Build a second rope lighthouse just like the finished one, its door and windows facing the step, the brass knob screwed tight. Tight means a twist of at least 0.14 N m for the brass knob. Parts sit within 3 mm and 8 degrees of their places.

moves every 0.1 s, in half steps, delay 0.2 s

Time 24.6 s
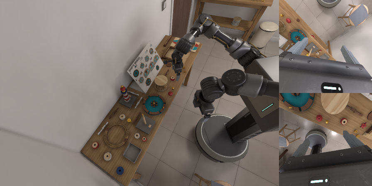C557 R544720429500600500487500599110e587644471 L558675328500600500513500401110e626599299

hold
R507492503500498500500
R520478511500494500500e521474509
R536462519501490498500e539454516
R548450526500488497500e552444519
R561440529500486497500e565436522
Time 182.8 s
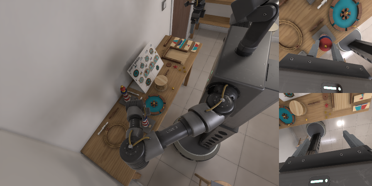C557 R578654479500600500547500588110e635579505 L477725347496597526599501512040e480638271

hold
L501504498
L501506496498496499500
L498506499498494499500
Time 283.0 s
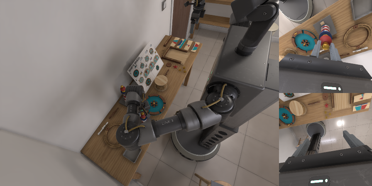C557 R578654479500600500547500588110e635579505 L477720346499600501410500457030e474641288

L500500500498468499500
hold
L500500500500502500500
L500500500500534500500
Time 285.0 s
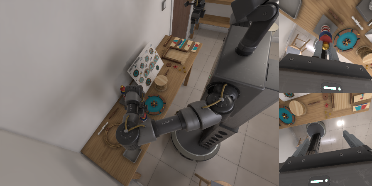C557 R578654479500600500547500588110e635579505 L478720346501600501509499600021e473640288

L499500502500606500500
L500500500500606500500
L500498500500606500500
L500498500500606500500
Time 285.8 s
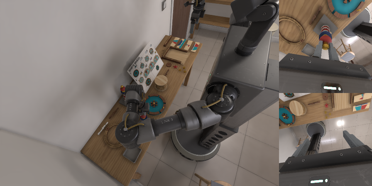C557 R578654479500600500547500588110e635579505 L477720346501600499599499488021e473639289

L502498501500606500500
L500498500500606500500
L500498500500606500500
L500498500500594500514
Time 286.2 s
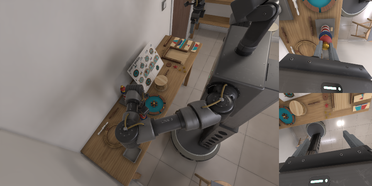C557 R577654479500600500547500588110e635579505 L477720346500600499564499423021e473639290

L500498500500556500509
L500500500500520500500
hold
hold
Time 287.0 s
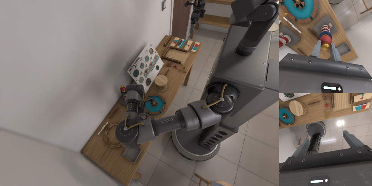C557 R578654479500600500547500588110e635579505 L477720346499600499516499401030e473639289

L500500500500398500500
L500498500500394500500
L500498500500392500500
L500500500500394500500
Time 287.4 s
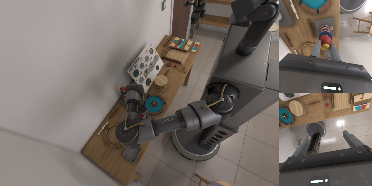C557 R578654479500600500547500588110e635579505 L477721346500600499562499421030e473639290

L501500498500394500500
L501500498499394502500
L502500501499394502500
L502500501500394500500
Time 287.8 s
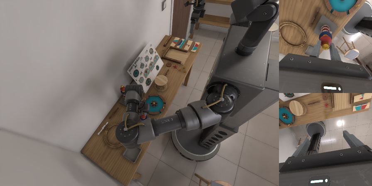C557 R578654479500600500547500588110e635579505 L477720346501600499600499495030e473639289

L500500500500396500500
L500500500500394500500
L500500500500396500500
L500500500500394500500
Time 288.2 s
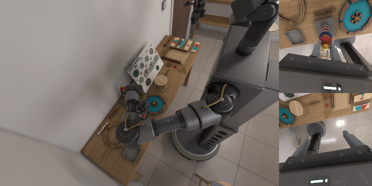C557 R578654479500600500547500588110e635579505 L477720346501600499576500565030e473640289

L500500500500394500500
L502500501500394500500
L502500501500396500500
L500500500500420500500
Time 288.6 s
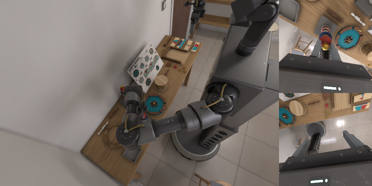C557 R578654479500600500547500588110e635579505 L477720346502600500510499599030e473640288

L500498500500460500500
L500498500
hold
hold
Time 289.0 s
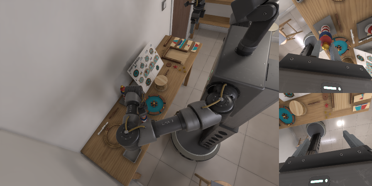C557 R578654479500600500547500588110e635579505 L477720346501600501465499594030e474641287

L500500500500498500500
L500500500500486500500
L500498500500468500500
L500498500500438500500
L500498500500410500500
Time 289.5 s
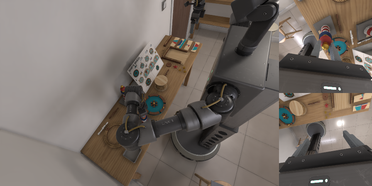C557 R578654479500600500547500588110e635579505 L477720346501600501459499591030e474641287

L500500500500396500500
L500500500500396500500
L500500500500396500500
L498500499500394500500
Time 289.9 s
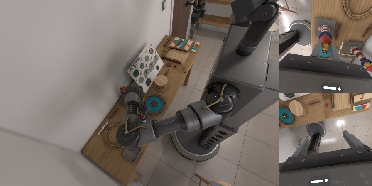C557 R578654479500600500547500588110e635579505 L477720346500600502413499550030e474641287

L500500500498396499500
L500500500498396499500
L500500500500396500500
L501500498500396500480
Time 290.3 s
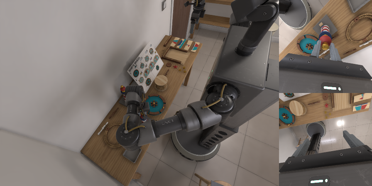C557 R578654479500600500547500588110e635579505 L477720346499600501402500478030e474641287

L501500498500422500500
L500500500500462500500
L500500500500490500500
hold
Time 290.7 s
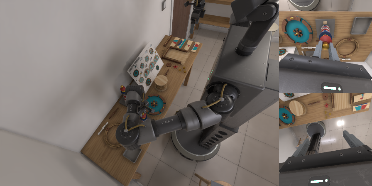C557 R578654479500600500547500588110e635579505 L477720346499600501433500425021e473640288

L498500499500526500500
L500500500500566500500
L500500500500596500500
L500500500500606500500
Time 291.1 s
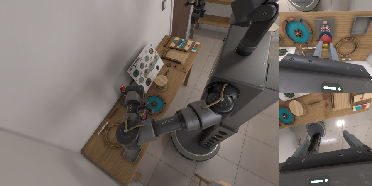C557 R578654479500600500547500588110e635579505 L477720346499600501426500433021e473640288

L500500500500606500500
L500500500500606500500
L500500500500606500500
L500500500500606500500
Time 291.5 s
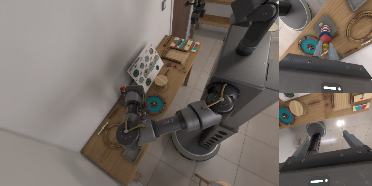C557 R578654479500600500547500588110e635579505 L477720346500600501400500501021e474640288

L500500500500606500500
L500500500500606500500
L500500500500608500500
L500500500500604500500
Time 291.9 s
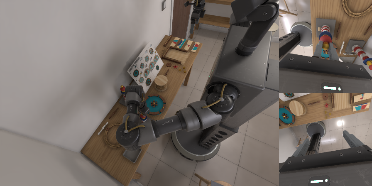C557 R578654479500600500547500588110e635579505 L478720346501600501428500569021e474640288

L500498500500606500500
L500498500500606500500
L500498500500608500500
L500498500500608500500
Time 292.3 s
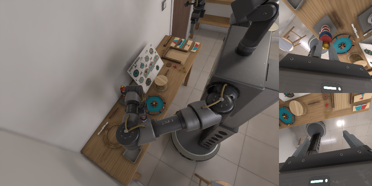C557 R578654479500600500547500588110e635579505 L478720346501600501485500599021e473640288

L500498500500606500500
L500498500500606500500
L500498500500606500500
L500498500500606500500
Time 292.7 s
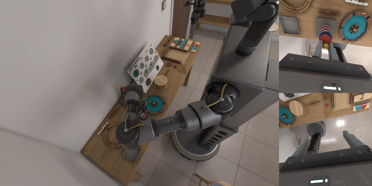C557 R578654479500600500547500588110e635579505 L478720346501600499565500576021e473640289

L500498500500606500500
L500498500500608500500
L500498500500606500500
L500498500500606500500
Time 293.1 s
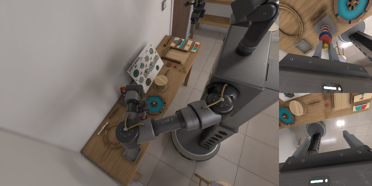C557 R578654479500600500547500588110e635579505 L477720346501600499599500511021e473639289

L500498500500606500500
L500498500500606500500
L500498500500606500500
L500498500500606500500
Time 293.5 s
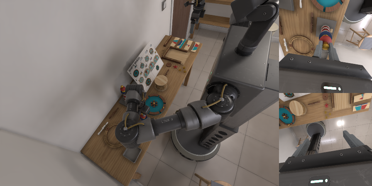C557 R578654479500600500547500588110e635579505 L477720346500600499580500440021e473639290

L500498500500600500515
L500498500500564500509
L501500498500526500500
hold
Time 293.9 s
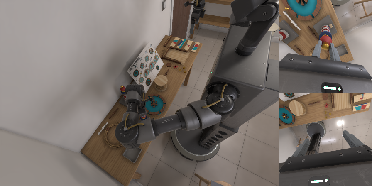C557 R578654479500600500547500588110e635579505 L477720346499600499521500402033e473639289

hold
L500500500
L500500500500492500500
L500500500500458500500
L500500500500420500500
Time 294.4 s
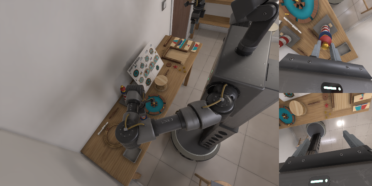C557 R578654479500600500547500588110e635579505 L477720346499600499516500401030e473639289

L500500500500398500500
L500498500500394500500
L500498500500394500500
L500500500500394500500
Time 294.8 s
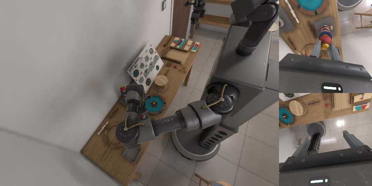C557 R578654479500600500547500588110e635579505 L477720346499600499559500419030e473639289

L501500498500396500500
L503500500500394500500
L502500501500392500500
L500500500500394500500
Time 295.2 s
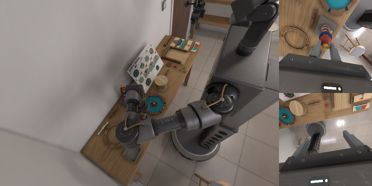C557 R578654479500600500547500588110e635579505 L477720346500600499598499481030e473639289

L500500500500394500500
L500500500500394500500
L500500500500394500500
L500500500500394500500
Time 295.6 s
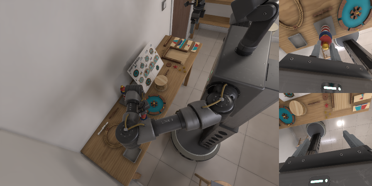C557 R578654479500600500547500588110e635579505 L477720346501600499584499554030e473640289

L500500500500394500500
L502500501500394500500
L502500501500394500500
L500500500500394500500
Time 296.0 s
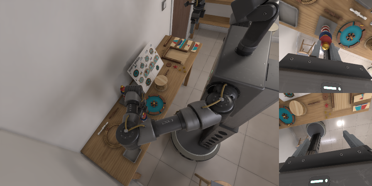C557 R578654479500600500547500588110e635579505 L477720346502600500533499594030e473640288

L500498500500394500500
L500498500500406500500
L500500500500446500500
L500500500500480500500
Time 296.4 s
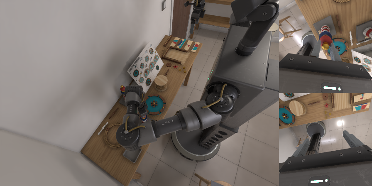C557 R578654479500600500547500588110e635579505 L478720346501600501459499591030e474641287

hold
hold
hold
L500502500500492500500
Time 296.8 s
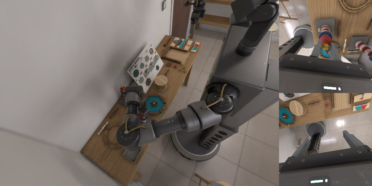C557 R578654479500600500547500588110e635579505 L478720346501600502430499572030e474641287

L500506500500478500500
L500506500500448500500
L500504500500416500500
L500502500500398500500
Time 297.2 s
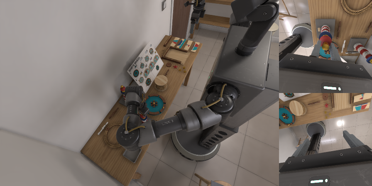C557 R578654479500600500547500588110e635579505 L477721346500600502423499564030e474641287

L500500500500394500500
L500500500500392500500
L500500500500392500500
L500500500500394500500
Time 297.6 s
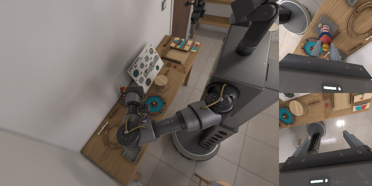C557 R578654479500600500547500588110e635579505 L477721346499600501400499497030e474642287

L500498500500394500480
L501498498500422500500
L501500498500464500500
hold
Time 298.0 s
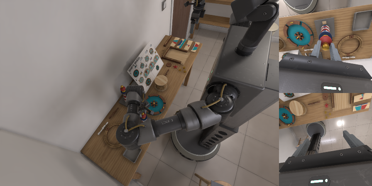C557 R578654479500600500547500588110e635579505 L477721347498600500428499430023e473641288

hold
L500500500501530498500
L500500500501572498500
L500500500500598500500
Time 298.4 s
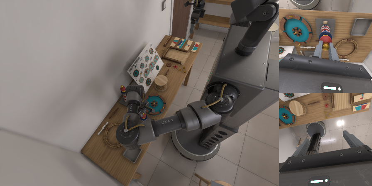C557 R578654479500600500547500588110e635579505 L477721346498600500433499426021e473641289

L500500500500604500500
L500500500500606500500
L500500500500606500500
L500500500500606500500
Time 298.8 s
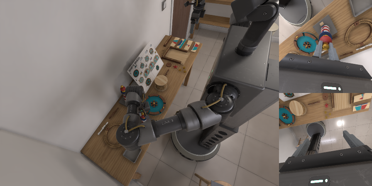C557 R578654479500600500547500588110e635579505 L477721347499600501401500485021e474641288

L500500500500606500500
L500500500500604500500
L500500500500606500500
L500500500500606500500
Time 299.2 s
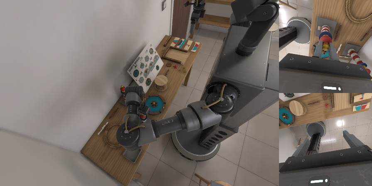C557 R578654479500600500547500588110e635579505 L478721346500600501417500557021e474641288

L498500499500608500500
L500500500500608500500
L500500500500596500500
L500500500500574500500
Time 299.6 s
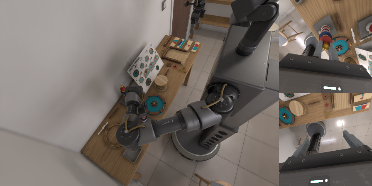C557 R578654479500600500547500588110e635579505 L478721346501600501479500598021e474641288

L500500500500560500500
L500500500500554500500
L500500500500554500500
L500500500500554500500
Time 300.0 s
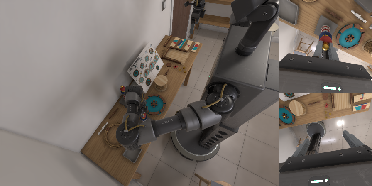C557 R578654479500600500547500588110e635579505 L478721346502600500526499597021e473641288

L500500500500554500500
L500500500500554500500
L500500500500552500500
L500500500500554500500
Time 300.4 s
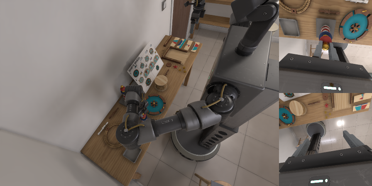C557 R578654479500600500547500588110e635579505 L478721346502600500561499579021e473641289

L500500500500554500500
L500500500500554500500
L500498500500542500515
L500498500500522500509
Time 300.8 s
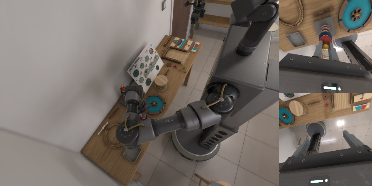C557 R578654479500600500547500588110e635579505 L478721346501600499588499547021e473641289

hold
L500500500
L500500500500478500500
L500502500500440500500
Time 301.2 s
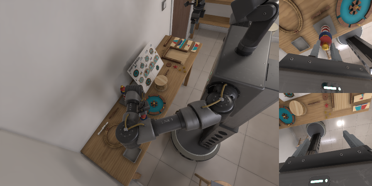C557 R578654479500600500547500588110e635579505 L477721346501600499594499533030e473640289

L501500498500412500500
L501500498500400500500
L500500500500398500500
L500500500500400500500
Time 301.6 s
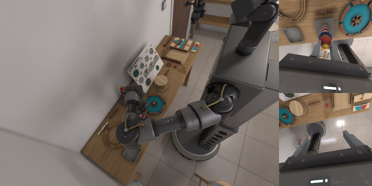C557 R578654479500600500547500588110e635579505 L477721346501600499577499564030e473641289

L500500500500400500500
L500500500500400500500
L500500500500420500500
L500500500500458500500
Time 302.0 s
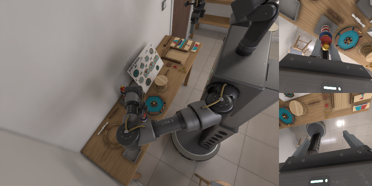C557 R578654479500600500547500588110e635579505 L478721346502600501507499600030e474641288

hold
hold
L502498501500500500480
hold
L500500500
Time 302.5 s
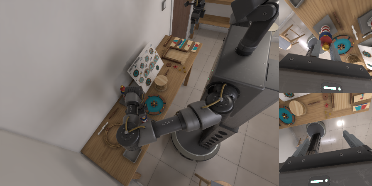C557 R578654479500600500547500588110e635579505 L478721346501600501480499598030e474642287

hold
L500500500499504502500
L500500500500522500500
L500500500500542500500
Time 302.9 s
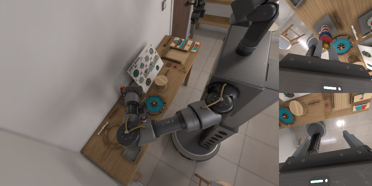C557 R578654479500600500547500588110e635579505 L478721346501600501479499598021e474642287

L500500500500552500500
L500500500500554500500
L500500500500554500500
L500500500500552500500
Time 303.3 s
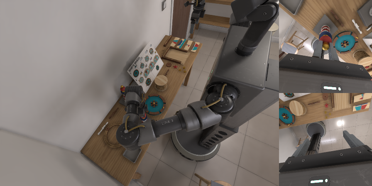C557 R578654479500600500547500588110e635579505 L478721346501600501503499600021e474641288

L500500500500540500500
L500500500500526500500
L500500500500520500500
L500500500500518500500
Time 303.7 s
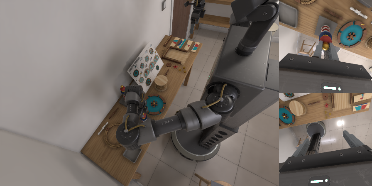C557 R578654479500600500547500588110e635579505 L478721346502600500537499593021e473641288

L500500500500518500500
L500500500500518500500
L500500500500518500500
L500500500500518500500
